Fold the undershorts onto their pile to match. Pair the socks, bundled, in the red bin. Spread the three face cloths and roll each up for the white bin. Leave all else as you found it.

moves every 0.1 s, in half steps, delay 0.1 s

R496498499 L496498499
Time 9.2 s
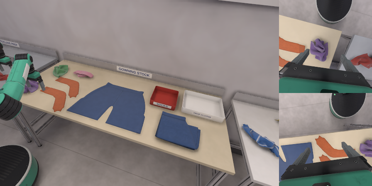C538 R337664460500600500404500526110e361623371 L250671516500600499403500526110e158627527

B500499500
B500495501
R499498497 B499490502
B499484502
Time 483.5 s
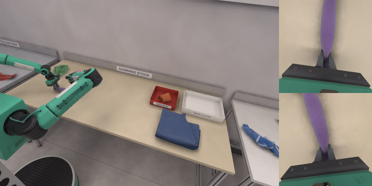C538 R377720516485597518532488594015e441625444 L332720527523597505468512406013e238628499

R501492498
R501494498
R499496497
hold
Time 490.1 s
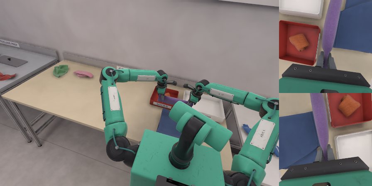C538 R614684455485597518532488594012e674611373 L569685471523597505468512406013e469615432

B502449500
B501452500
B501456500
B502459500
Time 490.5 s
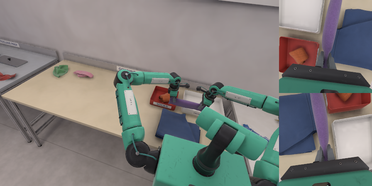C538 R635684450485597517532488594012e695611367 L590685465523597504468512406013e491615426

B502463500
B501467500
B501471500
B501475500
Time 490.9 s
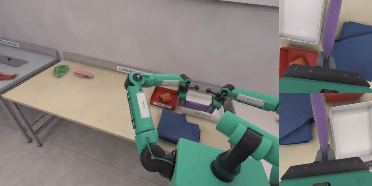C538 R649685446484597517532488594012e711611363 L605685462523597504468512406013e506615422

B500479500
B500484500
B501488500
B501492499
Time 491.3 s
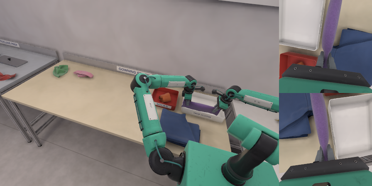C538 R657684443484597518532488594012e719611360 L613685459523597505468512406013e515615419

hold
hold
hold
hold
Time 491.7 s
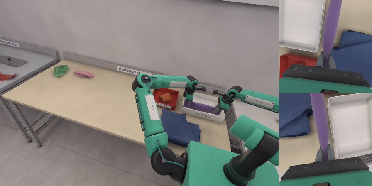C538 R659684443485597518532488594012e722611360 L614685459523597504468512406013e518615419

hold
hold
R529500515 L527500512
R557500532503500499500 L554500526503498499500
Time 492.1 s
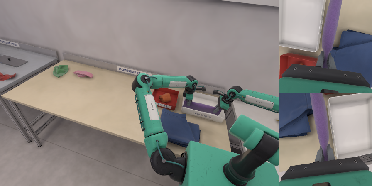C538 R659684443485597518532488594012e722611360 L615685459523597505468512406013e517615419

R568504542 L563504536
R562506544504498500500 L558506541504498500500
R548508548 L545508546
R536510552505500498500 L535512549504498500500
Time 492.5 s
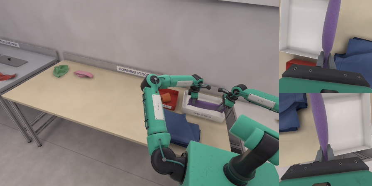C538 R673686453485597519531487594012e724616360 L627687468523597506469513406013e530617422

R528522557506500496500 L527524555505498498500
R525538560508500496500e473532539 L522536561508498496500
R521556565507500498500 L520556567508500496500
R518562562507500498500 L517564564508500496500
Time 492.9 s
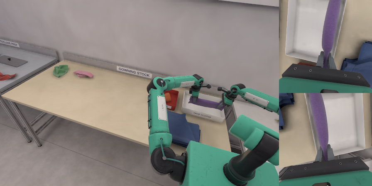C538 R679692465486597522531483594012e721622366 L633693480524597509469517406013e540624425

R511544538 L511546540
R504514512 L501514513504498500500
hold
R498494495503500499500
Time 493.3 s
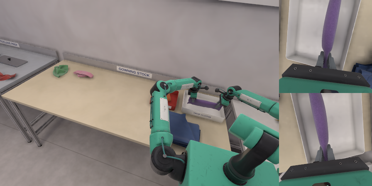C538 R681700473486596524530481593012e717629372 L636701487525596512470519407013e546631427

hold
hold
hold
hold
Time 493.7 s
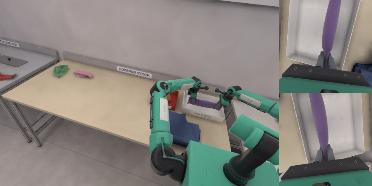C538 R681700473487596524530481593012e717629372 L635701487525596512470519407013e546631427

hold
hold
R499522497503500499500 L500522500503500499500e510508502
R499544497 L501544498e509520503
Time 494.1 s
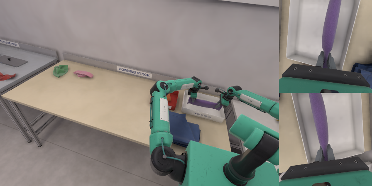C538 R681700473487596525530480593012e717629372 L635701487525596512470520407013e546631427

R498548495503500499500 L501548498504500500500
R498538495 L501538498
R495526490 L498526495
R496520488 L497520490
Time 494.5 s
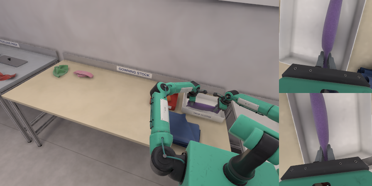C538 R680710472487596525530479593012e718633372 L636711487525596514470521407013e547634428

R495516485 L494516487500500500500
R494516483500500500500 L494514483
R494512481 L492512480
R493510478497500501500 L492510480498498499500
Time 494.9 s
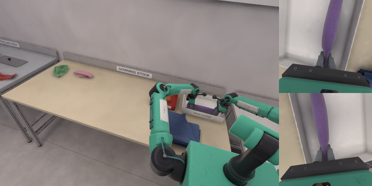C538 R679714469487596525530479593012e719634372 L635715484525596513469521407013e545636428

R492510476490500503500 L492512476491500501500
R491512473485500505500 L491512471485500505500
R492510476483500506500 L491510473483500506500
R494506476481500506500 L493506478480500508500
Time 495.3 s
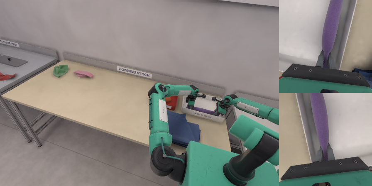C538 R678717464485597518531487594012e720635371 L633718480523597506469513406013e544637429

R494504483476500508500 L494504483476500508500
R496502488471500509500 L494500487471500510500
R497498490469500510500 L495498490469500510500
R497498490469500510500 L497498490469500510500
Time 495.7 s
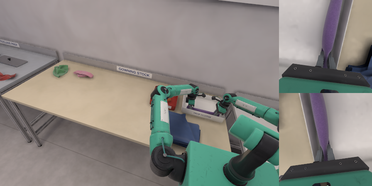C538 R677718461479598500531507595012e717639374 L632718477517598488469494405012e548641429

R497496490469500510500 L497498490469500510500
R496496488469498510492 L495498490468500512500
R497496490469498510500 L495496490468500512500
R497496490469500508500 L495496490471500510500
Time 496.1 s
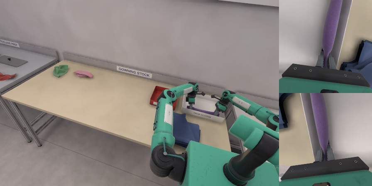C538 R676717460472593479529530591011e709645380 L632718475510594466471470409012e560648428

R496496492481500506500 L496496492481500506500
R498496493493500502500
L496496492
L496498494499500502500
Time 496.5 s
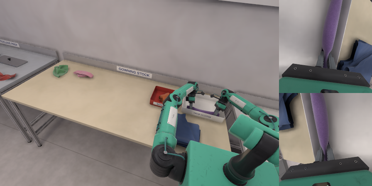C538 R676717459469590469528540587011e702650384 L632718475507590456472460413012e570653426

R499500497497500501500
R499500497
L498498495
hold
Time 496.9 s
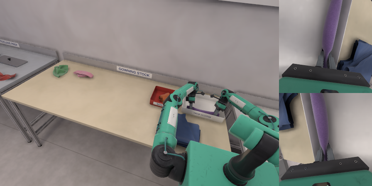C538 R676717459468589468528541587011e702651384 L632718475507590456472459413012e570654426

hold
L496496494
R498496493 L495496492
hold
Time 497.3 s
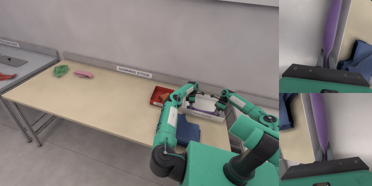C538 R676717459468589468528541587011e702651384 L632718475507590456472459413012e570653426

hold
hold
R502500501503500499510 L500500500503502499510
R502500505510500497516 L500500504510502497515
R504500508512500496500 L500500506512500496500
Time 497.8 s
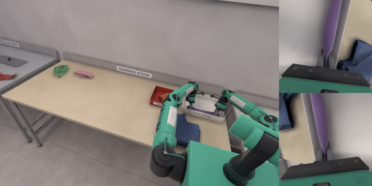C538 R676717459469590469528540587017e702650384 L632718475507590457471460413022e569653426

R502498507512500496511 L500498506512498496511
R502500507512500496500e500490500 L502498507512500496500
R502498507512500496512 L504498508512500496512
R504498508512500496500 L502498507510500495500
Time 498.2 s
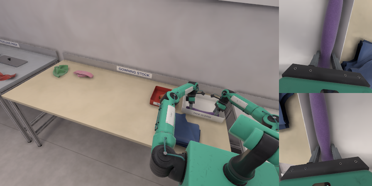C538 R677718461471593477529531590038e705647382 L632718477509593465470469410038e564650427

R504496508510500497500 L502498507510500495500e498490499
R502494507508500496500 L502494507510500497500
R500488506505500498500 L502488507
R500482504504500500500 L500482504503500499500
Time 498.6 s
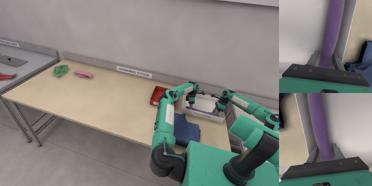C538 R678717464474595484530524592050e707645381 L633718479512595472470477408050e562647428

R500474504504500500504 L501474503503500499504
R501468503 L500468504504500500500
R501464503505500498500 L500464504505500498500
R502462505510500497500 L500460504510500497500
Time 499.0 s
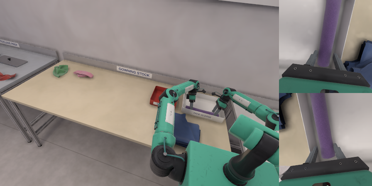C538 R678712465475596487530521593054e707642381 L633713480512596474470479407054e562645428

R502456505515500495504 L500456504515500495504
R502448505517500494500 L500448504517500495500
R502440505517500495500 L500442504517500494500
R502434507517500495500 L502434505517500494500
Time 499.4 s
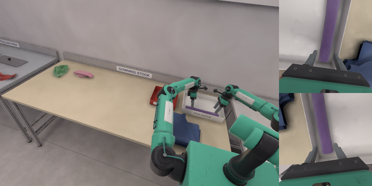C538 R679704467478597496531511595058e710635378 L634704482515597483469488406058e557638427

R502436507517500495500 L502436505517500495500
R499458502 L499458502510500497500
R501484498503502499503 L498484499
L500498500
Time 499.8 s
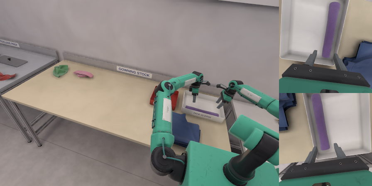C538 R679692468481598506531500595058e713628374 L634692483519598494469500405058e553630426

hold
hold
hold
hold
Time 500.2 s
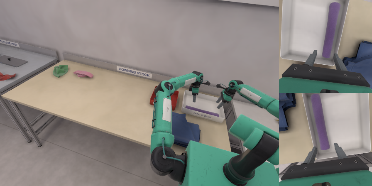C538 R679692468481598506531500595061e713628374 L634693484519598493469500405058e553630426

hold
R499498497
hold
L501498498
R498498499 L500500500
hold
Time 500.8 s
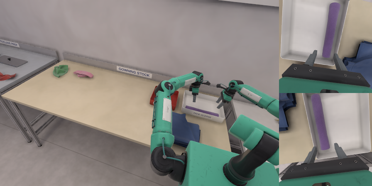C538 R679692468481598506531500595061e713628374 L635692484519598494469500405058e553630426

hold
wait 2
B500502500
B500506500
B500511500
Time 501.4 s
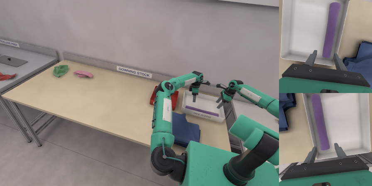C538 R679692468481598506531500595061e712628375 L634693484519598494469500405058e553630426

B499515500
B499520500
B499524500
B499528500
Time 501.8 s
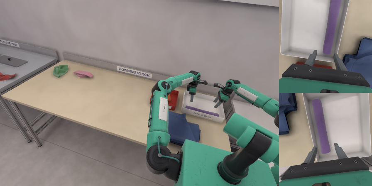C538 R673692470481598506531500595061e706628376 L629693486519598494469500405058e547630428

B499532501
B499537501
B499541500
B499544500
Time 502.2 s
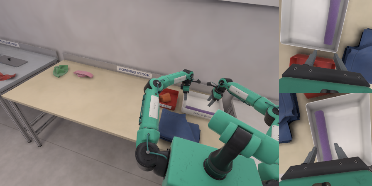C538 R660692474481598506531500595061e693628380 L615693489519598494469500405058e534630432

B498547501
B498551501
B498555501
B498558500
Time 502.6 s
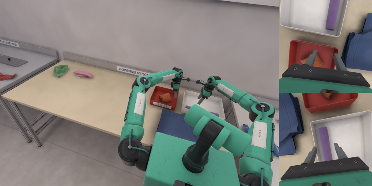C538 R640692479481598506531500595061e674628385 L596693495519598494469500405058e514630437

L496498499 B498560500
B498563501
B498566501
B498568501
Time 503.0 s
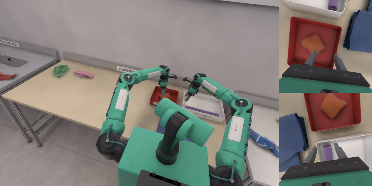C538 R615692486481598506531500595061e649628392 L570693501519598494469500405058e489630443

B498570501
B497572501
B497573501
B497574501
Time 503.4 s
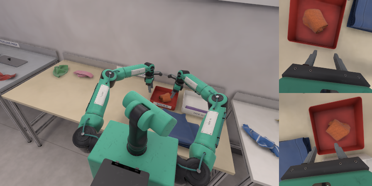C538 R586692494481598506531500595061e620628400 L541693509519598494469500405058e460630451

B498575501
B498577501
B498577501
B497578500
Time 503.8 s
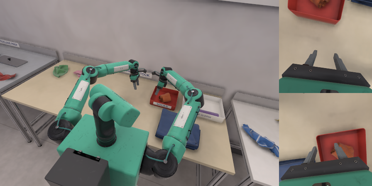C538 R554692503481598506530500595061e589628409 L509693518519598494470500405058e429630459

B497576500
B497576501
B498576501
B498576501
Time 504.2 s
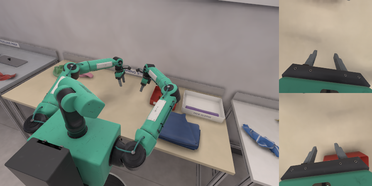C538 R518692512481598506530500595061e549628420 L473693527519598494470500405058e389630470

B497575501
B497573501
B498570501
R503498497 B498570501
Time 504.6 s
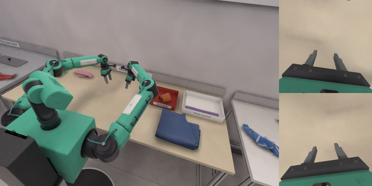C538 R490692519481598506530500595061e525628426 L445693534519598494470500405058e365630475

B498567500
B498565501
B498563501
B497560501
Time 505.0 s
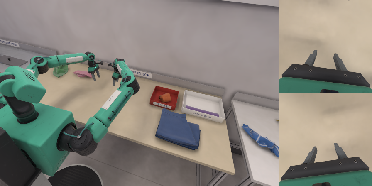C538 R462692527481598506530500595061e497628434 L417693542519598494470500404058e337630483

B498556500
B498553500
B498550500
B498547501
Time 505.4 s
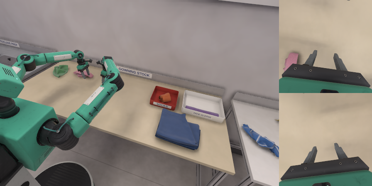C538 R438692533481598506530500595061e473628440 L393693548519598494470500404058e313630489

B499543501
B499539501
B499535500
B499531500
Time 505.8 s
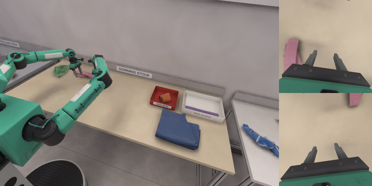C538 R419692538481598506530500596061e455628445 L374693552519598494471500404058e294630493

B499526500
B499522500
B500518500
B500514500
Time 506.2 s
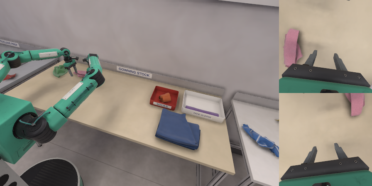C538 R408692541481598505530500596061e444628447 L363693555519598494471500404058e283630496

B500509500
B499505500
hold
hold
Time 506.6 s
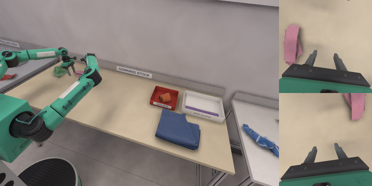C538 R404692542481598505530500596061e439628448 L359693557519598494471500404058e279630497

hold
hold
hold
hold
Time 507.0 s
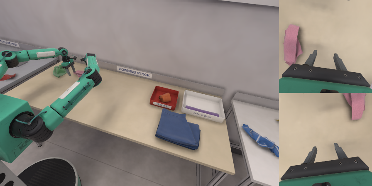C538 R404692542481598506530500596061e439628448 L359693556519598494471500404058e279630497

R500496496 L496496499500496500500
R504492484502500501500 L482492504500476500500
R508488473504500501500 L465486508500456500500
R511484466506500502500 L456482509500446500500
